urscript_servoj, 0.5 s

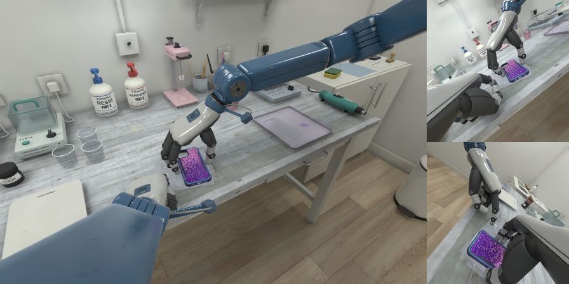R joints 33 46 -54 93 50 -45 3, 738 -265 22, 3 -3 -100, 82 57 0, 81, tips 21 15 177, 29 117 178, 6 117 178, -18 114 173, -39 116 155. L joints 79 14 -130 73 -118 -1 -140, 749 -87 -4, -3 -21 -98, -58 80 -16, 0, tips 46 -111 134, 41 -156 172, 8 -57 91, -14 -53 84, -31 -53 78. Torso joints 506. Camera 546 229 507, 19 -77 -61, -97 -25 0
servoj([0.5837, 0.8113, -0.9364, 1.6182, 0.8679, -0.7853, 0.0445]) # right
rq_move(104) # right
set_thumb([0.021, 0.015, 0.177]) # right
set_index([0.029, 0.117, 0.178]) # right
set_middle([0.006, 0.117, 0.178]) # right
set_ring([-0.018, 0.114, 0.173]) # right
set_little([-0.039, 0.116, 0.155]) # right
servoj([1.3795, 0.2404, -2.2682, 1.2720, -2.0591, -0.0121, -2.4366]) # left
rq_move(255) # left
set_thumb([0.046, -0.111, 0.134]) # left
set_index([0.041, -0.156, 0.172]) # left
set_middle([0.008, -0.057, 0.091]) # left
set_ring([-0.014, -0.053, 0.084]) # left
set_little([-0.031, -0.053, 0.078]) # left
set_torso([0.506])

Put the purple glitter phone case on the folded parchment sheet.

servoj([0.5863, 0.8095, -0.9382, 1.6156, 0.8682, -0.7910, 0.0438]) # right
rq_move(77) # right
set_thumb([0.021, 0.009, 0.177]) # right
set_index([0.030, 0.126, 0.178]) # right
set_middle([0.006, 0.124, 0.178]) # right
set_ring([-0.018, 0.127, 0.173]) # right
set_little([-0.039, 0.128, 0.155]) # right
servoj([1.3842, 0.2345, -2.2780, 1.2709, -2.0535, -0.0071, -2.4313]) # left
set_index([0.040, -0.153, 0.174]) # left
